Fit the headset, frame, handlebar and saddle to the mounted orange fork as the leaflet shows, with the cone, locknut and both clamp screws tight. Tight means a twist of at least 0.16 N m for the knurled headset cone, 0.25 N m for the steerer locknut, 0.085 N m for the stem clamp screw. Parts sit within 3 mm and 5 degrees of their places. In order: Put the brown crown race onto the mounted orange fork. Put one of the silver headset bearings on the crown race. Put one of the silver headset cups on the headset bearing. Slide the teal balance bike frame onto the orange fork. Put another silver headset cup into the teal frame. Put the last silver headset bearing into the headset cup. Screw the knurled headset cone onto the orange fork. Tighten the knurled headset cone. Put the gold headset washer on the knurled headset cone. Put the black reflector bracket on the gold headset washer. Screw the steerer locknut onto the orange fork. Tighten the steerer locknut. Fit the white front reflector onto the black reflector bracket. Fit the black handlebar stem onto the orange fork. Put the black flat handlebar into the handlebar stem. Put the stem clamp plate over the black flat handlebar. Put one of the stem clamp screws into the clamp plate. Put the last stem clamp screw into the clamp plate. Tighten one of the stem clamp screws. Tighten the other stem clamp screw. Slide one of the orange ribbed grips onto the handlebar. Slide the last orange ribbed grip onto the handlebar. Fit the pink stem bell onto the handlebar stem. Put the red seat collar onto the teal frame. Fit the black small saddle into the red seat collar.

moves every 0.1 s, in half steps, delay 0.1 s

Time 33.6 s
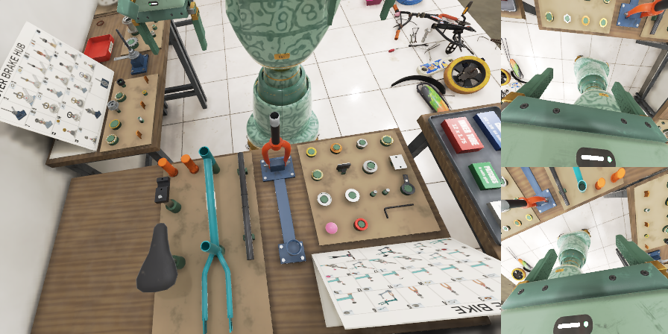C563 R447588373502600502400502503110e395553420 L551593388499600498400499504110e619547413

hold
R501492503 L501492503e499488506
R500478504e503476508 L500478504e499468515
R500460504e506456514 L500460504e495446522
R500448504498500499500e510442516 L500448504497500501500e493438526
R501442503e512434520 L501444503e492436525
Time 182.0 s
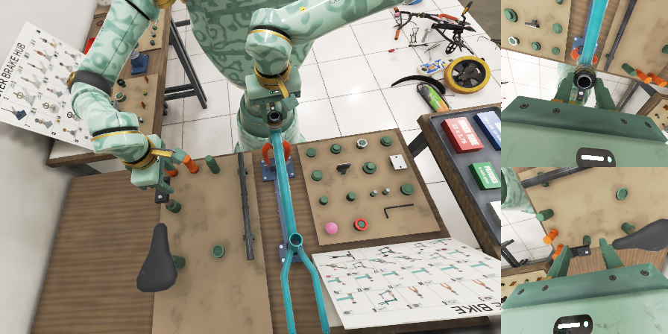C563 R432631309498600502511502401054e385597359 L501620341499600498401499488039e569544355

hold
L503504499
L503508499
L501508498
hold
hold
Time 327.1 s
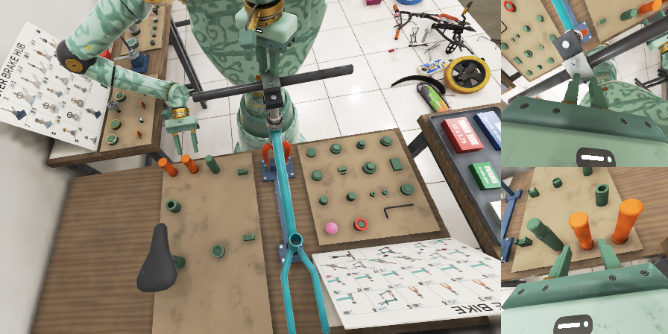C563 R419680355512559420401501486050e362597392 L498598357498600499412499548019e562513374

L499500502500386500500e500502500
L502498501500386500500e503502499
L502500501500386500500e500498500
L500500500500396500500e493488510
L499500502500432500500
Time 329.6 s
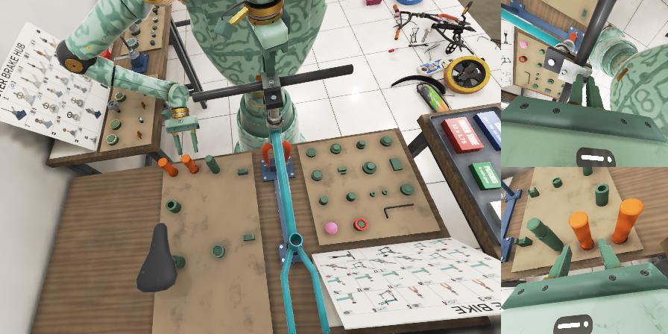C563 R419680355512559420401501486050e362598392 L496598359498600500478499597008e570538358

L500500500502612501500
L500500500500612500500e494560481
L500500500500614500500
L500498500500612500500
L500498500500614500500
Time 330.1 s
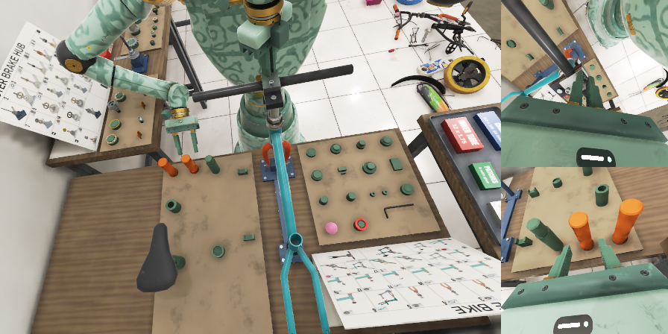C563 R419680355512559420401501486050e362598392 L496598361500600502572498569008e570553353

L500498500502614501500e489556490
L500498500502614501500e490544493
L500498500499612502500e496516498
L500498500499612502500e502498501
L500498500500612500500e502494501
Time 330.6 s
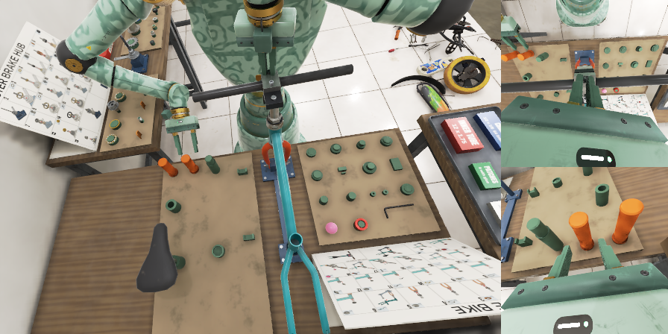C563 R419680355512559420401501486050e362598392 L499598362502600502596499473008e567563351

L500498500500612500500e500498500
L500498500500614500500e503502499
L500498500500614500500e498504499
L500498500500606500515e500498500
L500498500500568500511
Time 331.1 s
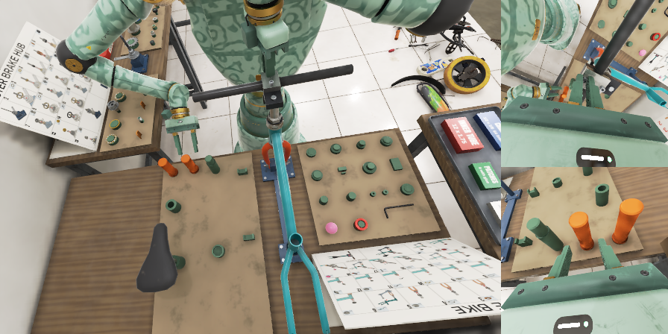C563 R419680355512559420401501486050e362598392 L500598361503600500527499404011e567564351

Le502494501
hold
L501500503500492500500
L501500503500454500500
L502498501500412500500
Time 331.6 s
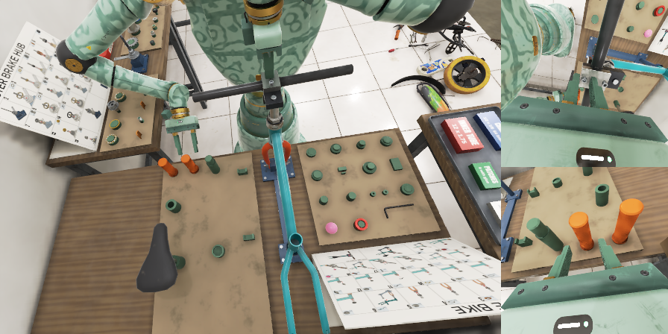C563 R419680355512559420401501486050e362597392 L501598360503600499512499401019e567562351

L500498500500390500500
L500498500500386500500
L500498500500386500500e509448514
L501498503499388502500
L501500503499386502500
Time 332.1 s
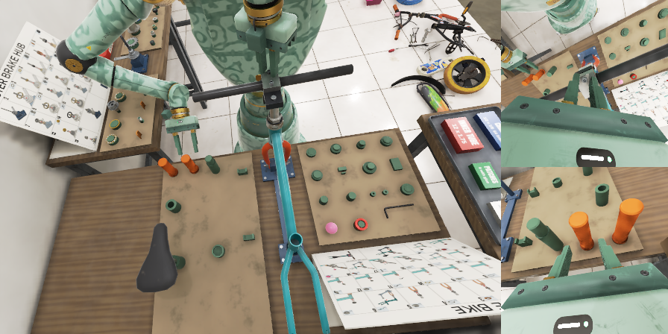C563 R419680355512559420401501486050e362598392 L499598362502600502590499456019e570549354

L499498502500386500500
L500498500500388500500
L500498500500386500500
L502500501500386500500
L502498501500386500500
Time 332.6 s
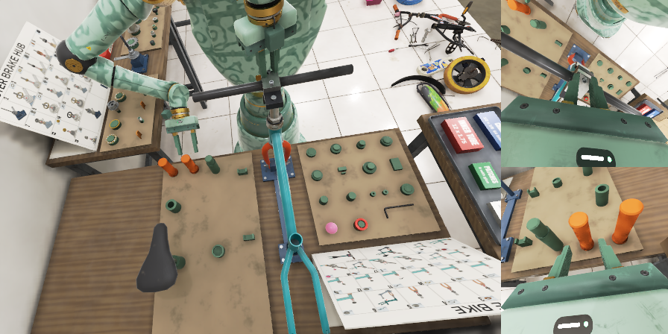C563 R419680355512559420401501486050e362598392 L497598361500600502584499555019e570534360

L501498503500388500500
L499498502500388500500
L500500500500388500500
L500498500500386500500
L502498501500386500500
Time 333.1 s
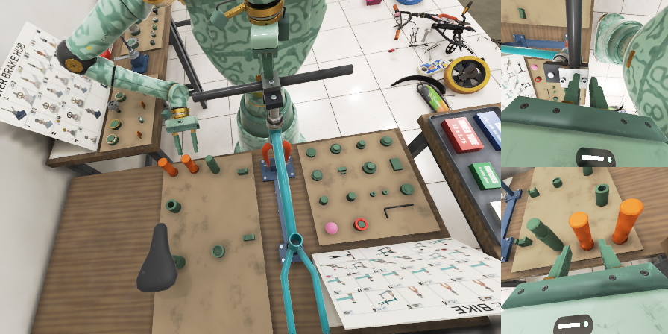C563 R419680355512559420401501486050e362598392 L496598359498600501496499600019e566520368

L502498501500386500500e477460531
L500500500500386500500e486478518
L500500500500388500500e496496503
L500500500500388500500e501504498
L500498500500388500500e502500501
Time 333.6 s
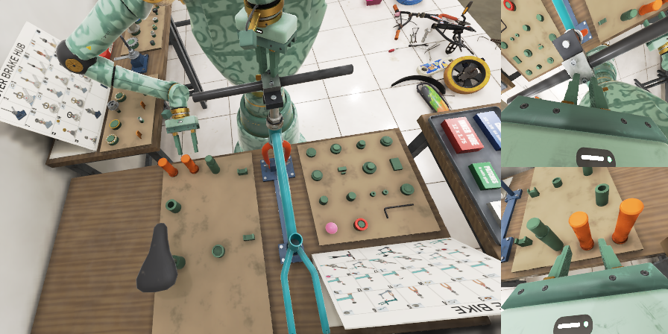C563 R419680355512559420401501486050e362598392 L498598357498600499412499547019e562512374

L499498502500386500500e504502497
L501498503500388500500e504502497
L502500501500386500500e500500500
L500500500498394499500e493490510
L499498502498432499500
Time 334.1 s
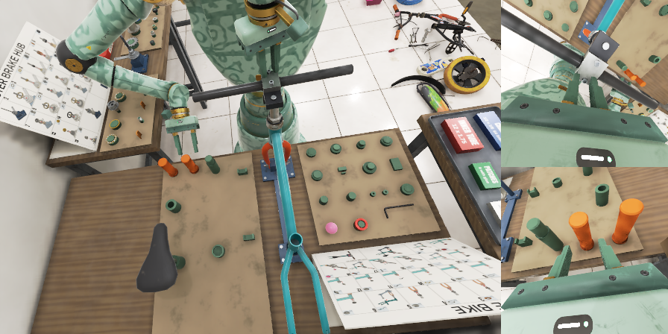C563 R419680355512559420401501486050e362598392 L500598358501600498414500449019e562513374

L499498502500474500500
hold
hold
L502500501500502500481
hold
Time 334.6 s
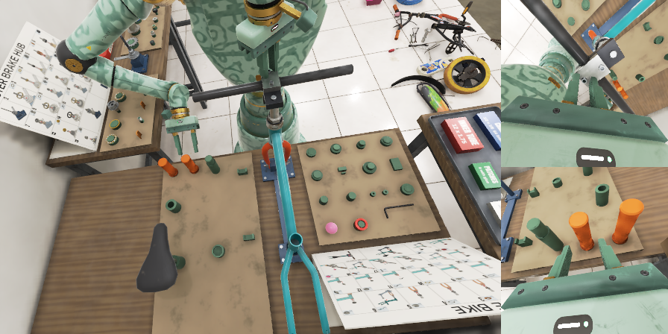C563 R419680355512559420401501486050e362598392 L500598358501600498426500432019e561511376

hold
hold
L499500502500508500500
L499500502500546500500
L499500502500588500500
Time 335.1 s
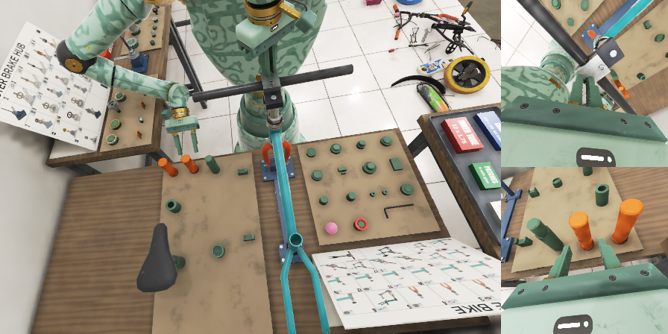C563 R419680355512559420401501486050e362598392 L500598358501600498422500437008e561511375

L499500502502608501500
L499500502502614501500
L499500502502614501500
L499498502502614501500
L501498503502612501500
